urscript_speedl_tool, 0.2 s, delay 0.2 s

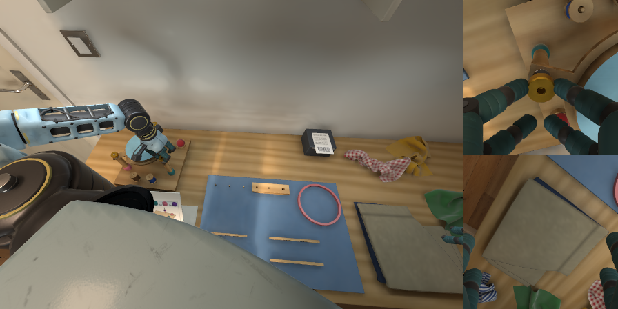R 542 436 6, 0 100 0, -52 0 85, 112, tips 19 -66 131, 19 66 131, -19 66 131, -19 -66 131. L -259 563 363, 3 100 8, -92 0 40, 18, tips 19 17 131, 19 -17 130, -19 -11 129, -19 11 129. Base. Head 29 57. Camera 719, 0 84 54, 100 0 0

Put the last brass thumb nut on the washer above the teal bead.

speedl(in_tool([0.000, 0.000, 0.000, 0.00, 0.00, 0.00]), a=5) # right
rq_move(0) # right
set_thumb([0.000, 0.000, 0.000]) # right
set_index([0.000, 0.000, 0.000]) # right
set_middle([0.000, 0.000, 0.000]) # right
set_ring([0.000, 0.000, 0.000]) # right
speedl(in_tool([0.001, 0.001, 0.012, 0.00, 0.00, 0.00]), a=5) # left
rq_move(249) # left
set_thumb([0.000, 0.000, 0.000]) # left
set_index([0.000, 0.000, 0.000]) # left
set_middle([0.000, 0.000, 0.000]) # left
set_ring([0.000, 0.000, 0.000]) # left
set_base([0.000, 0.000, 0.00])
set_head([0.00, 0.00])
